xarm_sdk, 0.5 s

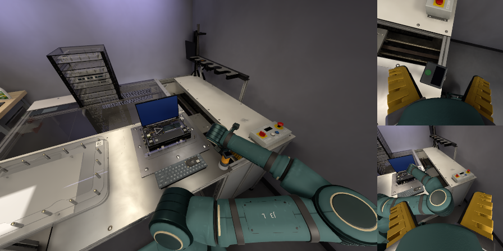R 338 -56 483, 38 83 -41, 93 -36 12, 87. L 419 344 178, 61 5 -79, 6 -100 -1, 87. Camera 48 76 676, 34 68 -65, 90 -45 0
right.set_servo_cartesian([337.6, -56.2, 483.0, 164.2, -64.5, 83.0])
right.set_gripper_position(848)
left.set_servo_cartesian([418.8, 344.0, 178.3, -179.3, -37.7, 3.3])
left.set_gripper_position(848)

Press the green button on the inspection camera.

right.set_servo_cartesian([337.5, -56.1, 483.1, 164.2, -64.5, 83.0])
left.set_servo_cartesian([421.3, 339.2, 176.3, -179.6, -37.7, -8.3])
